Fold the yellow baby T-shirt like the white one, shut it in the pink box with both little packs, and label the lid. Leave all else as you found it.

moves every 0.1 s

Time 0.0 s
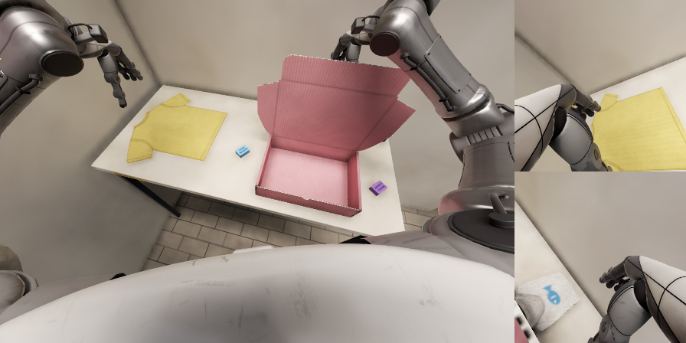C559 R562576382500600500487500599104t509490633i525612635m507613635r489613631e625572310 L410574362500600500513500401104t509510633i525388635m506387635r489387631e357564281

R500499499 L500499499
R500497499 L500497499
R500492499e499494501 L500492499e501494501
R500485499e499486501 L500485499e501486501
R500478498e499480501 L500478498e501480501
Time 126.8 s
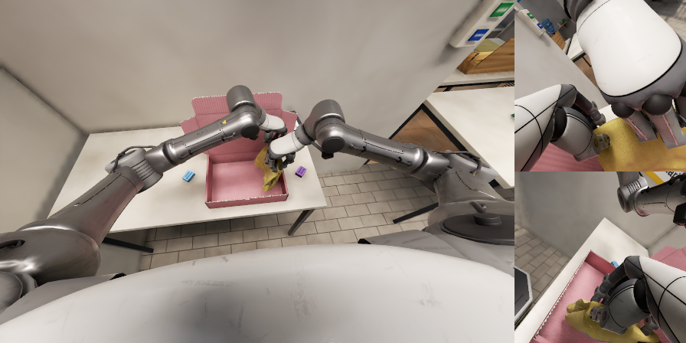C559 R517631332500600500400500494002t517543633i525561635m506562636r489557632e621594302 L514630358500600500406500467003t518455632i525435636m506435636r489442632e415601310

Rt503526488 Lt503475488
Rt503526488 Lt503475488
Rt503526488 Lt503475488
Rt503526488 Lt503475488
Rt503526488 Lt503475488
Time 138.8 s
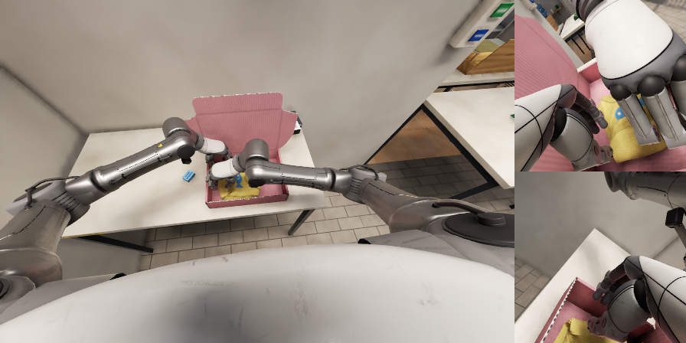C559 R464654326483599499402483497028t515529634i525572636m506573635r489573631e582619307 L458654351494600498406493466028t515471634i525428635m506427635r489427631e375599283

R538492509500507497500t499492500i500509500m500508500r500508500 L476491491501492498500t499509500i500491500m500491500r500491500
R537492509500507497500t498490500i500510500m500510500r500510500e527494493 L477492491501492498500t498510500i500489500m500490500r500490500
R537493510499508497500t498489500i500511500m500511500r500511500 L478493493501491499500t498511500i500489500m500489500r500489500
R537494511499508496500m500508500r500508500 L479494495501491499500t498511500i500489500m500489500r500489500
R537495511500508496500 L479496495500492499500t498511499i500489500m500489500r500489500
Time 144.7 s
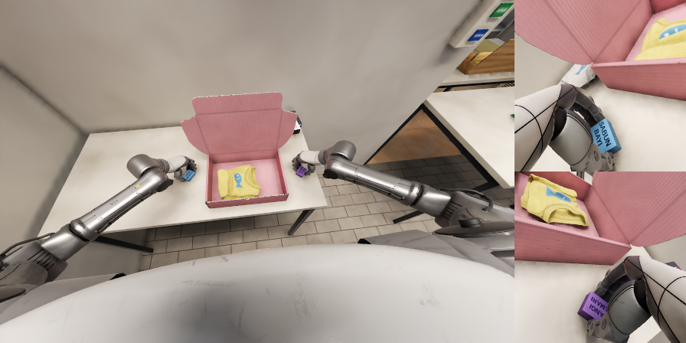C559 R551676356501600500419500559032t515526634i524574635m507574635r488573632e628604279 L417676351500600500453500411046t514480634i525418635m507418635r489422631e368612250

Rt501513497 Lt501488498
Rt501513497 Lt501488498r500502500
Rt501514497 Lt501487498
Rt501514497 Lt501487498i500508499
R500492499500501500500t501513497 L500495499t501487498
R499478498500502500500t501513497 L500488498t501487498
R499469498500503500500t501514497 L500482498t501487498
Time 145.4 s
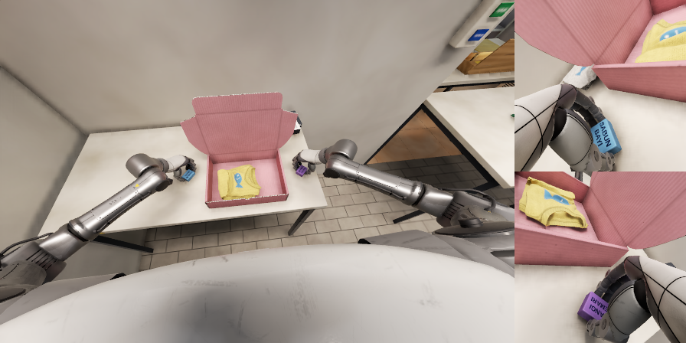C559 R551673356500600500420500560032t515526634i525574635m507574635r488573631e629603279 L417675351500600500453500411046t514480634i525419635m507418636r489425631e368611250

R498468497500503500500t501514497 L500481498t501487498
R497471496500503500500t501513497 L500482497t501487498
R497475496500504500500t501513497 L500483497t501487498
R496479496500505501500t501514497 L501483496t501487498
R493484495500507501500t501514497 L500484496499500501500t501487498
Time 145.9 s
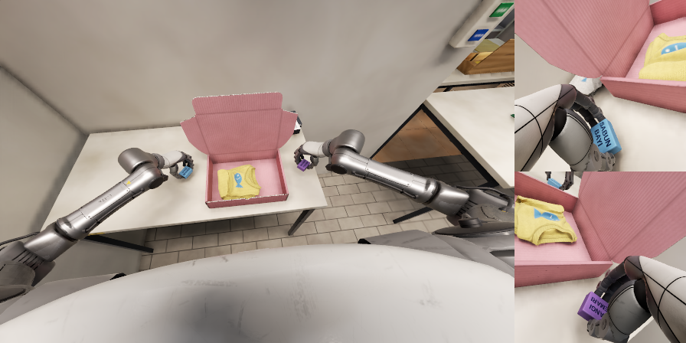C559 R550660355500600500424500565032t515526634i525574635m507574635r488573631e632599278 L417666350500600500454501411046t514480634i525419635m507418636r489425631e364607250

R490487493500509500500t501513497 L500485496t501487498
R485489491500510500500t501513497 L501486496t501487499
R481489490500510500500t501514497 L502487495t501487499
R477490489500511499500t501514497 L503487494t501487498
R475492488500511499500t501513497 L505488494t501487498
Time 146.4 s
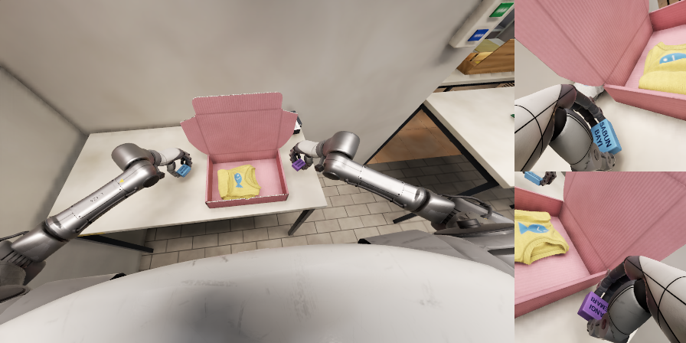C559 R542653351500600500438500578032t515526634i525574635m507574635r488573631e626608276 L418659348499600500454499411046t513480634i525419635m507418636r489425631e362604250

R474493488500511500500t501513498 L508488494500499499500t501487498
R474495488500510500500t501513497m500497500 L510488494t501487498
R475497489500510500500t501514497 L513488493t501487498
R474500489500511500500t501514497 L515489493t501487498
R473503489500511500500t501513497 L515490493500499500500
